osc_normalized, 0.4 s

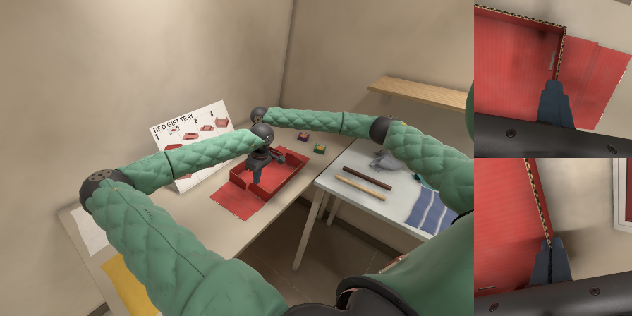R 897 -159 51, 0 0 -100, 91 42 0, 2. L 680 -38 92, 0 0 -100, -41 91 0, 0. Base. Camera 79 349 701, 73 -36 -58, -42 -91 3

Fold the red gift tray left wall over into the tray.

[0.000, 0.002, 0.000, 0.000, 0.000, 0.000, 1.00, 0.012, 0.004, -0.101, 0.000, 0.000, 0.000, 0.99, 0.000, 0.000, 0.000]
